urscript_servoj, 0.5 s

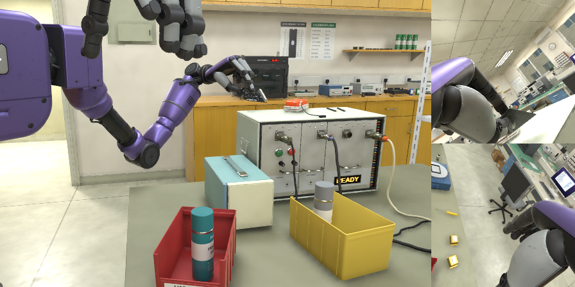R joints 118 11 -76 99 -102 103 -95, 661 56 531, 0 0 -100, 100 0 0, 168, tips 26 -18 216, 37 182 218, 7 183 219, -22 184 213, -49 181 180. L joints 1 38 86 102 99 -88 -42, 411 940 393, 80 -12 -60, -59 9 -80, 0, tips 26 -67 216, 29 -94 219, 11 -79 110, -17 -74 98, -39 -73 89. Torso joints 404. Camera 1023 -310 503, -51 83 -24, 85 53 0
servoj([2.0642, 0.1933, -1.3230, 1.7255, -1.7746, 1.8025, -1.6620]) # right
rq_move(0) # right
set_thumb([0.026, -0.018, 0.216]) # right
set_index([0.037, 0.182, 0.218]) # right
set_middle([0.007, 0.183, 0.219]) # right
set_ring([-0.022, 0.184, 0.213]) # right
set_little([-0.049, 0.181, 0.180]) # right
servoj([0.0117, 0.6579, 1.4939, 1.7785, 1.7216, -1.5323, -0.7269]) # left
rq_move(255) # left
set_thumb([0.026, -0.067, 0.216]) # left
set_index([0.029, -0.094, 0.219]) # left
set_middle([0.011, -0.079, 0.110]) # left
set_ring([-0.017, -0.074, 0.098]) # left
set_little([-0.039, -0.073, 0.089]) # left
set_torso([0.404])

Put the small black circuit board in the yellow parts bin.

servoj([-0.0284, 0.7338, 1.2978, 2.0087, 1.4967, -1.4368, -0.4643]) # left
rq_move(254) # left
set_thumb([0.029, -0.084, 0.210]) # left
set_index([0.032, -0.074, 0.211]) # left
set_middle([0.011, -0.078, 0.110]) # left
set_ring([-0.017, -0.075, 0.098]) # left
set_little([-0.038, -0.072, 0.089]) # left
